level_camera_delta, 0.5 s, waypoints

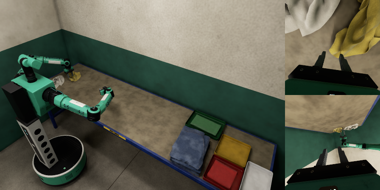R -418 1237 1630, -52 31 79, -83 1 -55, 36. L -915 1391 2097, 0 100 0, 61 0 79, 46. Base. Camera 1470, 0 63 78, 100 0 0

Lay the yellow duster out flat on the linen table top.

R500499500500500500500 L495545503500520500497 B500500500
